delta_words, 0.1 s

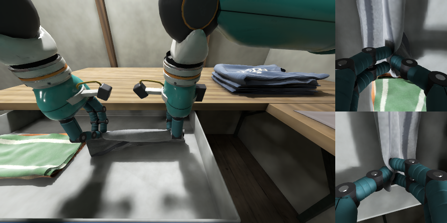R 16 185 229, -4 96 27, 0 -27 96, 0, tips 0 -6 143, 12 6 145, -12 8 145. L -180 186 221, 4 96 27, 0 27 -96, 0, tips 0 8 143, 12 -8 145, -12 -8 145. Base. Head 0 30. Camera 980, 0 50 87, 100 0 0

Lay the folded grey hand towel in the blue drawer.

R right 1 down 15 near 19 tipnear 2t500510496i500492497m500491496 L down 15 near 18 tipnear 2t500490495i500508497m500507497 E500501
